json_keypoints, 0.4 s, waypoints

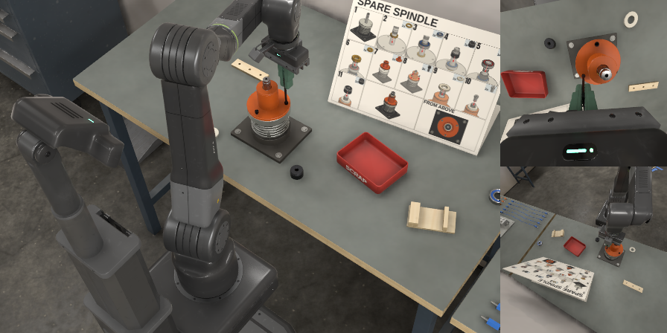R 492 87 193, -1 0 -100, 7 100 0, 4. Base. Camera -405 -671 1349, 43 45 -78, 64 -77 -9
{"arm": {"points": [492.7, 86.8, 313.2, 491.2, 75.0, 193.2, 492.8, 99.4, 193.3]}, "base": [0.0, 0.0, 0.000]}

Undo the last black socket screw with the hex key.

{"arm": {"points": [490.7, 92.8, 312.8, 497.7, 85.7, 192.8, 482.0, 98.4, 192.8]}}
